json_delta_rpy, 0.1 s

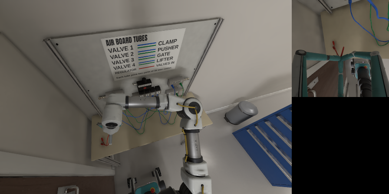R 488 133 188, 14 28 -95, -58 -75 -31, 0, tips 0 -6 168, 4 4 168, -4 4 168. Base. Head -16 53. Camera 221 -25 863, 57 -17 -80, -28 -96 0

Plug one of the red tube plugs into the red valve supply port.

{"arm": {"position": {"x": -3.5, "y": -10.2, "z": -8.2}, "rotation": {"roll": -0.9, "pitch": 0.2, "yaw": -0.1}}}
